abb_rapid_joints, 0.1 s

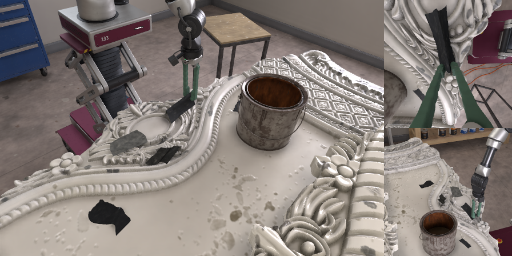R joints 11 52 22 103 -35 31 -65, 560 44 779, 0 0 -100, -99 -15 0, 15. Torso joints 180. Camera 1153 -535 1370, -52 52 -67, 69 73 3
MoveAbsJ [11.1,51.9,22.4,102.5,-35.1,31.4,-64.9], vmax, fine, tool0;
g_MoveTo 15.2;
Set_torso [180.0];

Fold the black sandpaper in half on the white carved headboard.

MoveAbsJ [11.2,51.8,22.5,102.7,-35.0,31.6,-64.9], vmax, fine, tool0;
g_MoveTo 7.2;
